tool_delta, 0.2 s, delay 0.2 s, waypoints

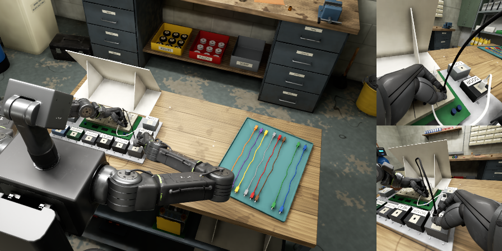R -173 1115 897, -68 71 20, 28 0 96, 0, tips 14 31 104, 13 50 105, 6 38 53, -8 36 47, -18 35 43. L -243 1161 1051, 62 72 -32, -42 -4 -90, 1, tips 11 -28 105, 13 -47 106, 6 -38 53, -9 -37 47, -19 -35 42. Base. Camera 1214, 3 74 67, 100 -5 0

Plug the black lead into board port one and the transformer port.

R495498506496501496499t501514495i503486495m500500500r500500500l500500500 L500500500501500501499t503479492i504522491m500500500r500500500l500500500 B500500500
